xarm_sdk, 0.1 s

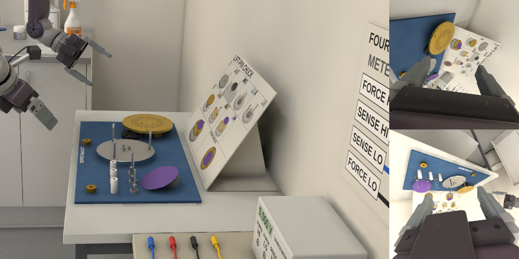R 260 -227 203, 42 53 -73, -70 71 11, 94. L 402 262 183, 81 -37 -46, 53 14 83, 94. Base. Camera 384 -1461 642, 18 92 -35, 98 -16 8
right.set_servo_cartesian([260.0, -226.9, 203.3, 171.1, 42.2, -141.4])
right.set_gripper_position(850)
left.set_servo_cartesian([401.8, 261.8, 182.5, 118.8, 18.0, 75.0])
left.set_gripper_position(850)
base.move(0.0, 0.0, 0.0)

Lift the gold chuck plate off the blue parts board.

right.set_servo_cartesian([259.8, -226.9, 202.7, 171.1, 42.3, -141.4])
left.set_servo_cartesian([403.9, 301.7, 166.7, 117.1, 4.6, 75.7])
base.move(-0.1, -0.1, 0.0)
